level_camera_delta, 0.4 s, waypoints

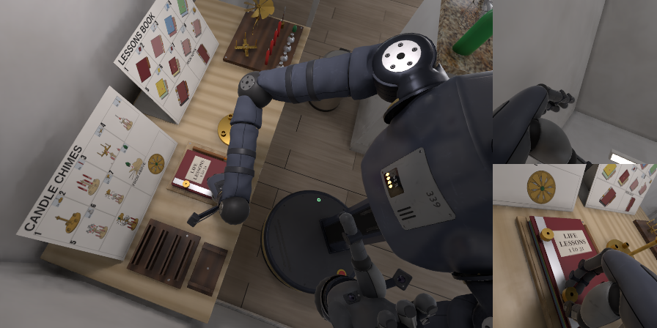R -45 845 227, 1 100 -1, -38 1 92, 14, tips 13 32 124, 24 61 125, 6 60 124, -11 43 56, -22 42 51. L 145 277 12, -30 -70 65, -11 70 70, 96, tips 15 12 123, 21 -106 124, 4 -106 125, -13 -107 122, -28 -104 102. Camera 898, 5 93 37, 100 -6 0

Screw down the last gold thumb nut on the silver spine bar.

R497500500501488500506t501496500i500503500m500503500r500500500l501499501 L499501500500500500500
